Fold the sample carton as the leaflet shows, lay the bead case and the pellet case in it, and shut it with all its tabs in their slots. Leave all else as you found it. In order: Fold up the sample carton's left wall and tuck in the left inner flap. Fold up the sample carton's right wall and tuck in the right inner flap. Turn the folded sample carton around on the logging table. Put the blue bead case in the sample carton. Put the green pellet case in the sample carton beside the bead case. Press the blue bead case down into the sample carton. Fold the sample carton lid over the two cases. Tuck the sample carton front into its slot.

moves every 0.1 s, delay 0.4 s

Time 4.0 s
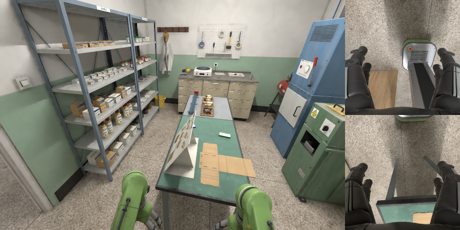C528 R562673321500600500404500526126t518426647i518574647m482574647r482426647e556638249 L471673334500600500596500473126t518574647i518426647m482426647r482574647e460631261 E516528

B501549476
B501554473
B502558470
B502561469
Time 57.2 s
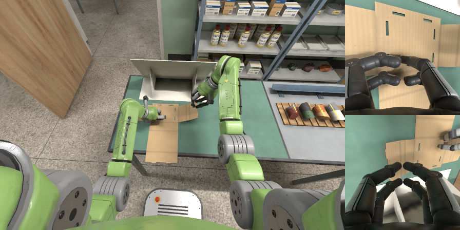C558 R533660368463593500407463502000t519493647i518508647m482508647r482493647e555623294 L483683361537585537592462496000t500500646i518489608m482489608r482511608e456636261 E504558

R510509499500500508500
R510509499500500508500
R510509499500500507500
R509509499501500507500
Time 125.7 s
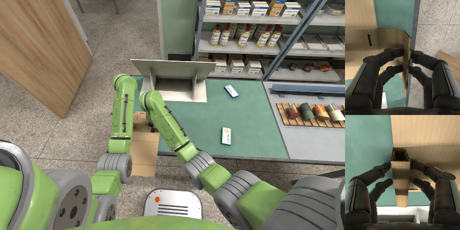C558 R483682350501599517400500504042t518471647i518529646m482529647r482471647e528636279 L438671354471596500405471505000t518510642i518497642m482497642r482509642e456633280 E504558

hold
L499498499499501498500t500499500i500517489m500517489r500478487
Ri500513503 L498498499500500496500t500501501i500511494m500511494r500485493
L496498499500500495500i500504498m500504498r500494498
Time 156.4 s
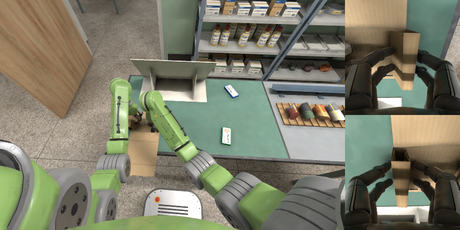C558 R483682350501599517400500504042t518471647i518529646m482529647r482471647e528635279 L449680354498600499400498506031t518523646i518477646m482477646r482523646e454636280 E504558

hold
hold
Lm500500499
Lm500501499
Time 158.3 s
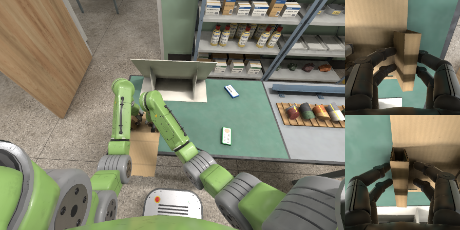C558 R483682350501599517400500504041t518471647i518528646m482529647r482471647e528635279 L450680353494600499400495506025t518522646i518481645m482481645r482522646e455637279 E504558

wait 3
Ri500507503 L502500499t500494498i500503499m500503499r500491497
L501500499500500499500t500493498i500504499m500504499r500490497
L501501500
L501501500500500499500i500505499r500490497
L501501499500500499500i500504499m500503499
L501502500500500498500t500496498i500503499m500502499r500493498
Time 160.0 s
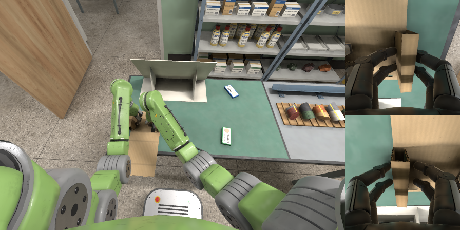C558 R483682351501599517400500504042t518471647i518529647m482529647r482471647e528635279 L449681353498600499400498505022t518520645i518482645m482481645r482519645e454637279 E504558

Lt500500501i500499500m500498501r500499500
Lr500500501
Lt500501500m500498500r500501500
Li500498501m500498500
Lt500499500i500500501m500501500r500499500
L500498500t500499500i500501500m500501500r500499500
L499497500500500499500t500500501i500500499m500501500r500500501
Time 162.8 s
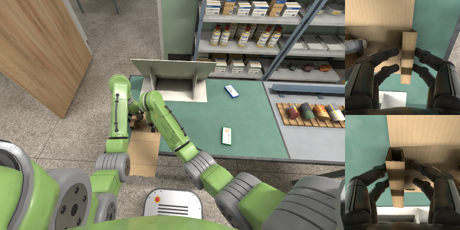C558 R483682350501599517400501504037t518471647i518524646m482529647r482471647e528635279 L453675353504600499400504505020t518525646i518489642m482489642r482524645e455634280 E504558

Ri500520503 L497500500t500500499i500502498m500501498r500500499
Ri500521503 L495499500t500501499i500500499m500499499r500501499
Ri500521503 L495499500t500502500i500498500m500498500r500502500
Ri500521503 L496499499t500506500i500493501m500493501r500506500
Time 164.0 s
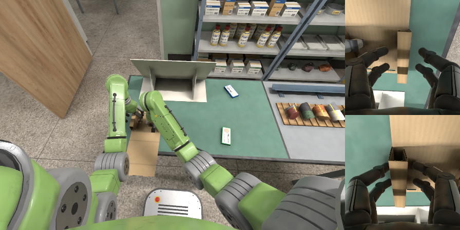C558 R483682351501599517400501504040t518471647i518527646m482529647r482472646e528635279 L450675354505600499400505505060t518538647i518462646m482461646r482537646e453634280 E504558

Ri500524503
L499500499
Ri500525503
L499500500
hold
Ri500526503
R499504497 L499502501500501501500t500495500i500505500m500505500r500495500
R499498496 L499504503500502502500
R499489496500501499500t500499500i500522501m500501500r500498501 L499506503500502502500t500495500i500505500m500505500r500495500
R501478497499503500500i500511499 L500507501500501502500t500494500i500505500m500505500r500495500
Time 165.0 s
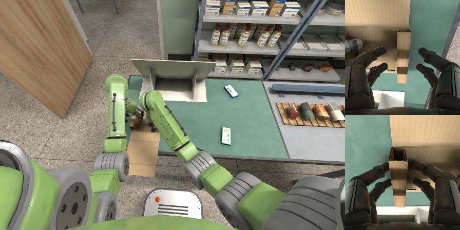C558 R483682351501599517400500504041t518471647i518527646m482529647r482472646e527635279 L450675354505600499400505505060t518538647i518462646m482462646r482538646e453634280 E504558

R503469498498503501500t500496500i500490498m500504500r500496500 L501507498500500502500t500494500i500509500m500509500r500491500
R505467498497502501500i500482498e496491511 L501505498501500503500t500494500i500510500m500510500r500495500
R511472499496502501500t500495500i500485498m500506500r500494500 L501504498t500491500i500512500m500512500r500492500
R520481500496502500500 L501502498t500494500i500505500m500505500
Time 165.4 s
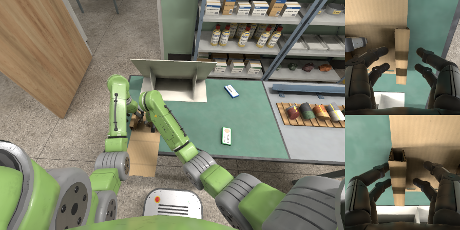C558 R483679349502599516400501505065t518471647i518552649m482529647r482471647e528634279 L450677354502600498400502507050t518533647i518467646m482466647r482533647e454635280 E504558

R527489500496503500500t500495500i500500499m500506500r500494500 Lt500494500i500505500m500505500r500490500
R530491500496504500500i500502500 L501500499t500494500i500505500m500505500r500495500
R531491500496504500500t500495500i500504500m500505500r500495500 Lr500495500
R531492499496503500500t500496500i500504500m500504500r500496500 Lt500498500i500501500m500502500
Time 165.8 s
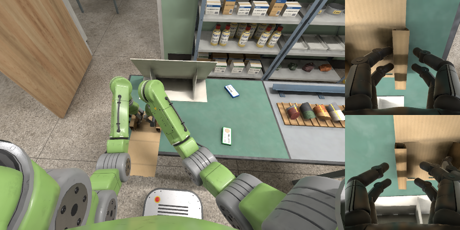C558 R486666349500599512400499508055t518466647i518537647m482534647r482466647e528631282 L450679354499600499400500507030t518524647i518477646m482477647r482526647e454635280 E504558

R531492499496503500500t500495500i500504500m500505500r500495500e514485499 Lt500496498i500506498m500506498r500493498e500501501
R530491499496503500500t500496500i500504500m500504500r500496500 Lt500492497i500511496m500510496r500488496
R529492500496504500500t500496500i500505500m500504500r500496500 L501499500500502500500t500491496i500513495m500512495r500488495
R529495501497505500500t500496500i500505500m500504500r500496500 L502500502500507500500r500488496
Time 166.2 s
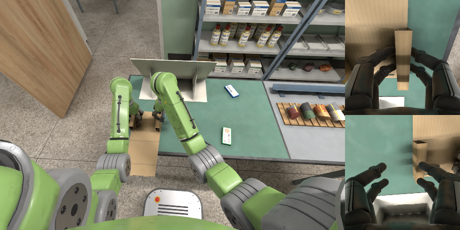C558 R499662349500600506401499513062t518461647i518539647m482539647r482461647e534629282 L450680354500600499400500507021t518518647i518481647m482482647r482519647e454636279 E504558

R528496503498506500500t500495500i500505500m500505500r500495500 L503499504500510500500
R529498505499507500500 L503500504500511500500
R529498506500508500500t500496500i500504500m500505500r500495500 L503500504500512500500
R530498505500509499500 L503499505500513500500m500511496
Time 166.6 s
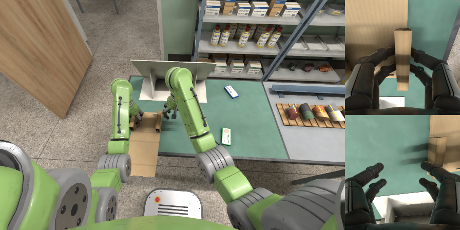C558 R511660349500600501402500519072t518456647i518544647m482544647r482456647e539625282 L450681354500600499400500510018t518516646i518482646m482483646r482517646e454637280 E504558

R530498505500509499500t500496500i500504500m500504500r500496500 L503499505500514500500
R531499505500509500500 L504498505500514500500
R530500506500509500500t500496500i500504500m500504500r500496500 L505498505500515500500
R530499506500509499500 L505499504500516500500
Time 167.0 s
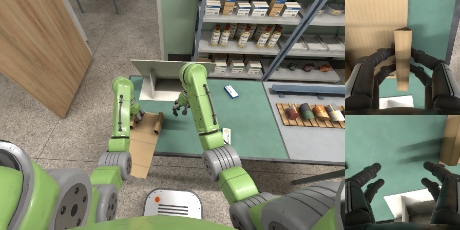C558 R524660352499600500404500529081t518451647i518548647m482549647r482451647e544624282 L451681356499600499404500527018t518516646i518483646m482483646r482517646e455637282 E504558

R530499506500508499500t500497500i500504500m500504500r500496500 L506499505501516500500
R530499505501508500500t500497500 L506499505500516500500
R530498505501509500500t500496500i500504500m500504500r500496500 L507499504500517500500
R529498505500509500500 L508499503500518500500
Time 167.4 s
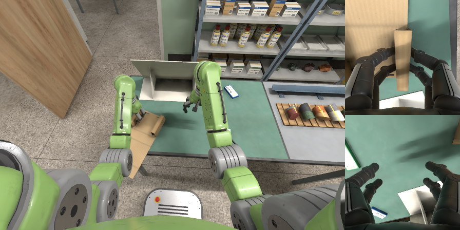C558 R536659355500600499409500542089t518447647i518552647m482552647r482448647e548624284 L453681359499600498412500548018t518516646i518483646m482483646r482517646e455636285 E504558

R529499505500508499500t500497500i500504500m500504500r500496500 L509500503500518500500
R529499505500508499500t500498500 L509500503500518499500
R529498504500509500500t500496500i500504500m500504500r500496500 L510500503500518499500
R529499504501509500500 L509500502500518500500
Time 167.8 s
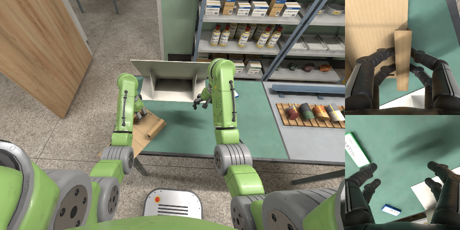C558 R549659358499600500415500553097t518443647i518556647m482556647r482444647e553624286 L456681361499600499427500568018t518516646i518483646m482483646r482517646e456636287 E504558

R529500505501509499500t500496500i500504500m500504500r500496500 L509499502500517500500
R528500508500509499500 L509499501500517500500
R525502512500509500500t500497500i500504500m500503500r500497500 L510499501500516500500
R521504518500509500500 L510499500500515500500
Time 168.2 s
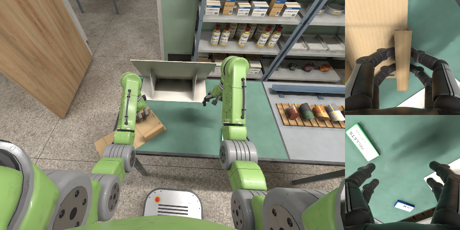C558 R562659360499600499423500564104t518440647i518560647m482560647r482440647e558624289 L460681363499600499448501585018t518516646i518483646m482483646r482517646e457636288 E504558

R518505521501509499500t500497500i500503500m500503500r500497500 L509499499500514500500
R517505521501509499500 L508499498500514499500
R518505521501510500500t500498500i500503500m500503500r500497500 L508499497500513499500e503504502
R518504521501510500500 L507499497500512500500
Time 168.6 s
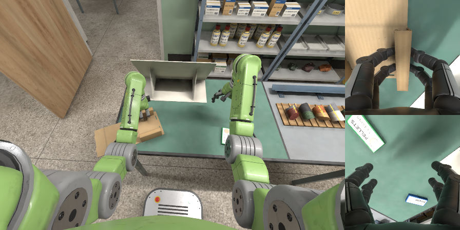C558 R573660365499600499432500573112t518436647i518564647m482564647r482436647e563623295 L464681364499600499470501595018t518516646i518483646m482483646r482517646e459636290 E504558

R518505521501510500500t501498500i500503500m500503500r500497500 L507499497500512500500
R518505521501510499500 L507499498500511500500
R518506521501510499500t500497500i500502500m500503500r500497500 L506500498500508500500
R518505522502509500500t500498500 L503499498500504500500
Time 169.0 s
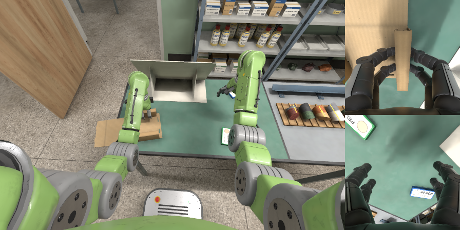C558 R581661375500600499443501582118t518433647i518567647m482567647r482433647e567619304 L467680363499600499490501599018t518516646i518483646m482483646r482517646e460636289 E504558

R513503517502507500500m500501500r500499500
L499499499
R500499500
hold
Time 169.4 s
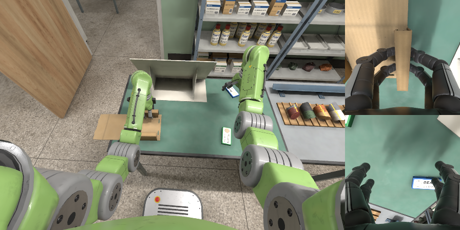C558 R589664385500600499456501590124t519430647i518570647m482570647r482430647e571611312 L470680363499600499504501600018t518516646i518483646m482483646r482517646e461636289 E504558

hold
hold
hold
R498499499 L500499499
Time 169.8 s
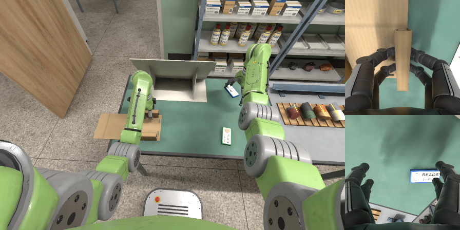C558 R592665388500600500460500592125t518429647i518570647m482571647r482429647e572608313 L470680363499600499504501600018t518516646i518483646m482483646r482517646e461636289 E504558

hold
R498499498
hold
hold
Lt500495498i500509497m500508497r500491497
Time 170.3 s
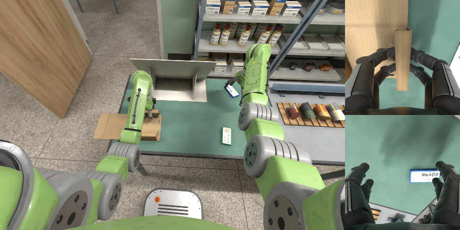C558 R591665388500600500460500592125t518429647i518570647m482571647r482429647e572609313 L470680363499600499504501600018t518516646i518483646m482483646r482517646e460636289 E504558

Lt500498499i500503499m500503499r500497499
Lt500501500i500499500m500499500r500501500
Lt500501500m500499500
Lt500502500i500498500m500498500r500502500
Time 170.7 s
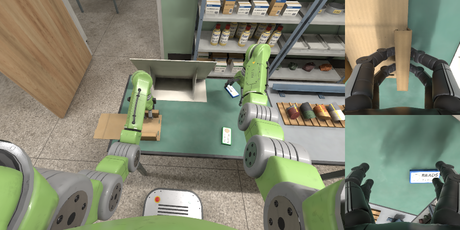C558 R591665388500600500460500592125t518429647i518570647m482571647r482429647e572609313 L470680363499600499504501600018t518516646i518483646m482483646r482517646e461636289 E504558

Lt500502500i500498500m500498500r500502500
Lt500505500i500495500m500495500r500506500
Lt500505500m500495500
Lt500505500
Li500498500
L499498498t500503500i500497500m500497500r500503500
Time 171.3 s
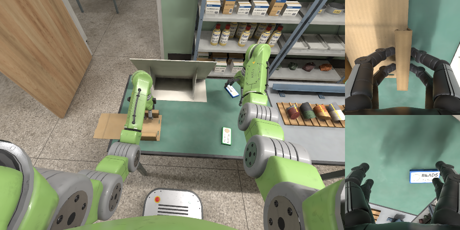C558 R591665388500600500460500592125t519429647i518570647m482571647r482429647e572609313 L470680363499600499504501600025t518520646i518479646m482480646r482520646e461636289 E504558

L499493499t500507500i500492500m500492500r500508500
L500487499t500503500i500496500m500496500r500504500
L500479499t500507500i500493500m500492500r500507500
L498473498500499500500t500506500i500494500m500494500r500506500
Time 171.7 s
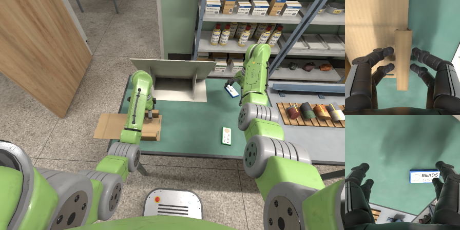C558 R591665388500600500460500592125t519429647i518570647m482571647r482429647e572609313 L470679363499600499504501600034t518525646i518475646m482476646r482525646e461636289 E504558

Re500499502 L488476495498493499500e495481501
L478483490497486497500
Re500499501 L473488487497483497500e487480493
L471490487497483497500
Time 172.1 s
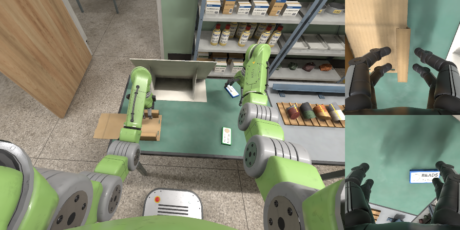C558 R591665388500600500460500592125t519429647i518570647m482571647r482429647e572609313 L470671362499600499504501600048t518532646i518468646m482468646r482532646e461633290 E504558

Re500499502 L472494487496483497500e488482492
L472498487496483497500
Re500499501 L472500486497483498500e489485491
L472501486497483498500
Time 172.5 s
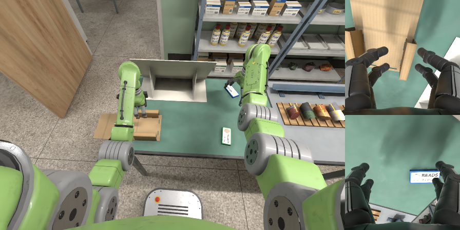C558 R591665388500600500460500592125t519429647i518570647m482571647r482429647e572610313 L460666358504600496481505598054t518535646i518465646m482465646r482535646e456625286 E504558

L472501485497483498500
L472502485497483497500
L471502485497482497500
L472502486496483498500
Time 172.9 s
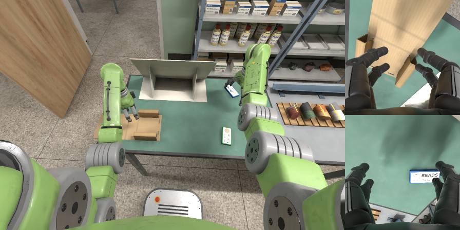C558 R591665388500600500460500592125t519429647i518570647m482571647r482429647e572610313 L448665352509599493457511590054t518535646i518465646m482465646r482535646e451619281 E504558

L472503485496483498500
L473502486497483498500
L473501485497483498500
L473501485497483497500
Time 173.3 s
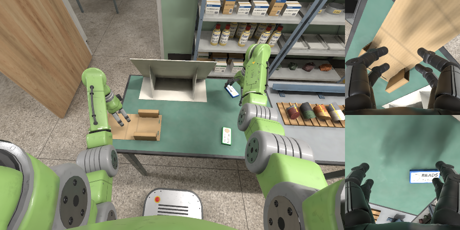C558 R591665388500600500460500592125t519429647i518570647m482571647r482429647e572610313 L436666346516598491436517575054t518535646i518465646m482465646r482535646e447618278 E504558

L472501485497483497500
L472502485497483498500
L472501485497483498500
L472501485497483498500
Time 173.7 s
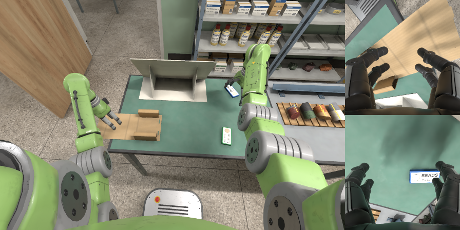C558 R591665388500600500460500592125t519429647i518570647m482571647r482429647e572610313 L424667340522597492420523555054t518535646i518465646m482465646r482535646e443616276 E504558

L472501484496483498500
L473501484496483498500
L474501485497483498500
L475501487498484498500
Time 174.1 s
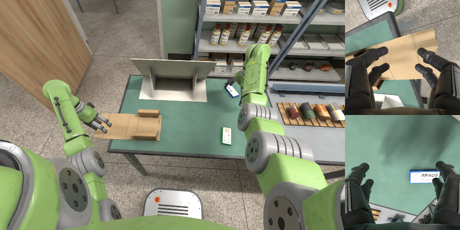C558 R591665388500600500460500592125t519429647i518570647m482571647r482429647e572610313 L413668334528596494410529532054t518535646i518465646m482465646r482535646e438614274 E504558

L485500491498490499500
L495499496499496500500
L500499499
hold
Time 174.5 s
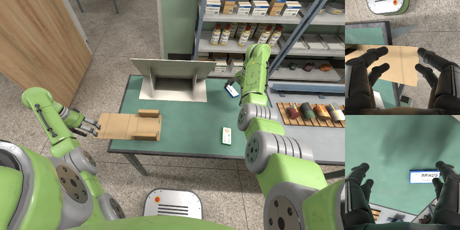C558 R591665389500600500460500592125t518429647i518570647m482571647r482429647e572610313 L401669328533594497406533507054t518535646i518465646m482465646r482535646e433612273 E504558

hold
hold
hold
L501499499
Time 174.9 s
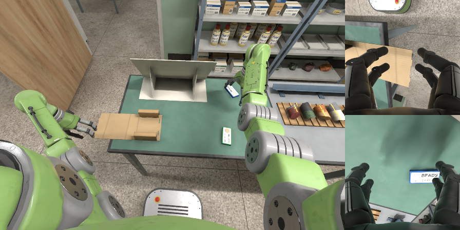C558 R591665389500600500460500592125t518429647i518570647m482571647r482429647e572610313 L400669328533594498406534503054t518535646i518465646m482465646r482535646e432612273 E504558

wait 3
B503499500
B513498500
B525496500
B534494500
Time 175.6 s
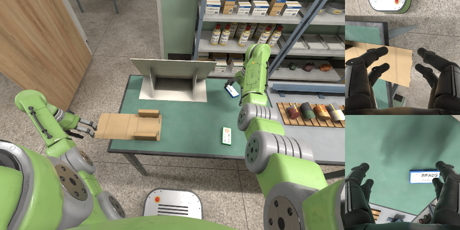C558 R591665389500600500460500592125t519429647i518570647m482571647r482429647e572610313 L400669328533594498406533503054t518535646i518465646m482465646r482535646e433612273 E504558

B538494500
B536494500
B528495500
B515497500
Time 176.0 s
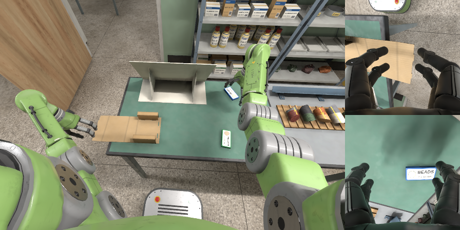C558 R592664390500600501460500592125t519429647i518570647m482571647r482429647e573609316 L400669329533594498406534504054t518535646i518465646m482465646r482535646e433612276 E504558

hold
hold
hold
hold
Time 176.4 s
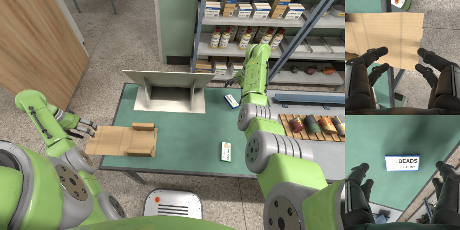C559 R591666387500600499460501592125t519429647i518570647m482571647r482429647e571610309 L400669326533594497406533503054t518535646i518465646m482465646r482535646e432612269 E504558

hold
hold
hold
hold
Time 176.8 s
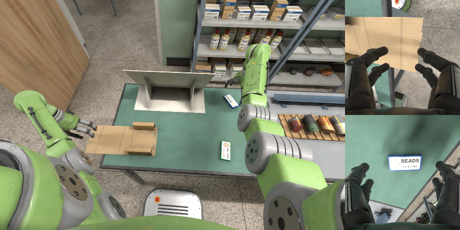C558 R591664389500600501460499592125t519429647i518570647m482571647r482429647e573610315 L400668328533594498406534504054t518535646i518465646m482465646r482535646e433612275 E504558

hold
R500499497t500501500e500491501
R500506500t500502501i500497501m500498501r500503501
R499514502500501500500t500506501i500491502m500492502r500509502
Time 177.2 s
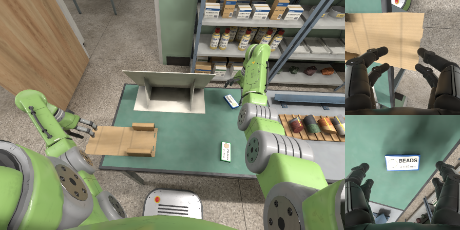C559 R591665388500600500460500592125t519429647i518570647m482571647r482429647e572610313 L400669327533594497406533503054t518535646i518465646m482465646r482535646e433612272 E504558

R500520501t500501500i500499500m500499500r500501500
R501518501t500503500i500496501m500495501r500504501
R501519498t500499499i500502499m500502499r500498499
R500518498i500499500m500499500r500501500
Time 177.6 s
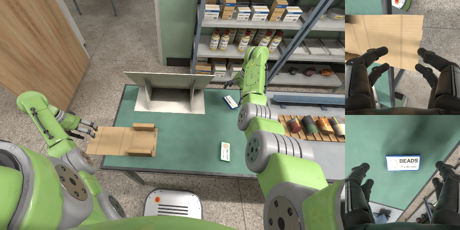C558 R591670389500600500461500592120t518432647i518568647m482569648r482432648e572609314 L400671328533594498406533503054t518535646i518465646m482465646r482535646e433613273 E504558

R500515498t500505501i500491501m500492501r500508501
R500513498t500501500i500502499m500501499r500498499
R500510499t500505501i500495501m500496501r500505501
R500506499t500498499i500505498m500504498r500496498
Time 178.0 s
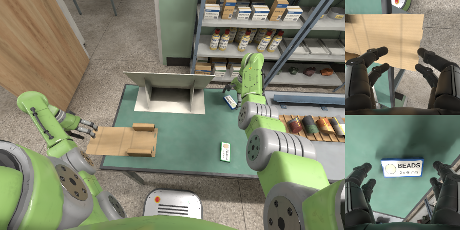C558 R591678389500600500461500592117t518433647i518566648m482567648r482434648e572608314 L400671327533594498406533503054t518535646i518465646m482465646r482535646e433613273 E504558

R500503499
R500502498
hold
hold
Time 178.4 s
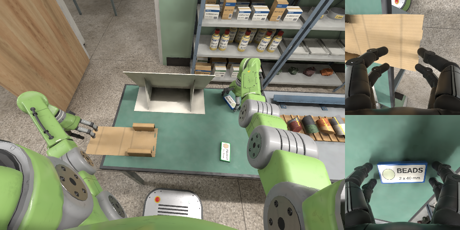C558 R591683389500600500461500592110t518437648i518562648m482564648r482437648e573606315 L400671328533594498406533503054t518535646i518465646m482465646r482535646e433613273 E504558

R500499498
Rt500504500i500496500m500497500r500503500
Rt500506500i500494500m500494500r500506500
Rt500505500
Ri500496501m500496501r500504501
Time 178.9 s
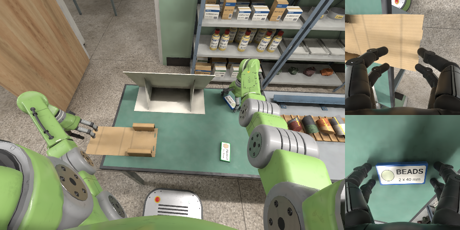C558 R591684390500600500461500592115t518435647i518565646m482566646r482434646e573606316 L400671328533594498406533503054t518535646i518465646m482465646r482535646e433613273 E504558

Rt500506501i500490502m500490502r500510502
Rt500501500i500499500m500499500r500501500
Rt500500501i500494500m500494500r500506500
Rt500504500i500489500m500489500r500511500
Rt500511501i500480500m500480500r500520500
